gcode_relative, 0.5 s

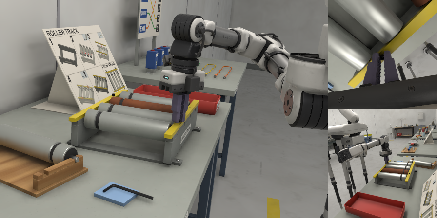R 546 -30 101, 1 -1 -100, -55 -84 0, 9. Base. Camera 353 880 377, 24 -93 -27, -96 -27 9

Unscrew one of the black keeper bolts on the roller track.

G91 G1 X-0.2 Y-0.3 Z0.2 A0.2 B0.1 C59.4 S0.0
